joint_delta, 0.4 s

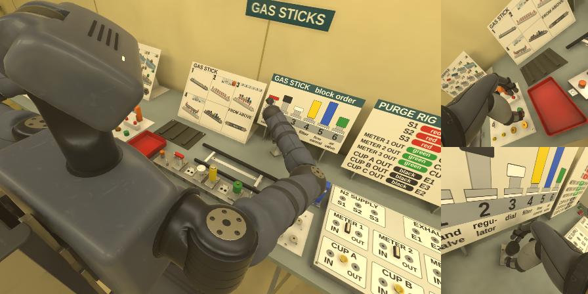R joints 74 22 -73 64 33 -83 101, 735 -193 918, 21 15 -97, 57 -82 0, 43, tips 15 18 125, 24 76 126, 6 76 126, -10 40 66, -21 40 59. L joints 79 101 -68 133 78 -65 36, 401 390 1034, 0 0 -100, -100 -1 0, 43, tips 15 -18 125, 23 -76 126, 6 -75 125, -10 -40 66, -21 -39 59. Torso joints 676. Base. Camera -71 -277 1520, 68 32 -66, 49 -87 8

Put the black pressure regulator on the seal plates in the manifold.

R498499500498498502501488t500510500i500491500m500492500r500500500l500500500 Lt499499500i500500500l500500500 B500500500
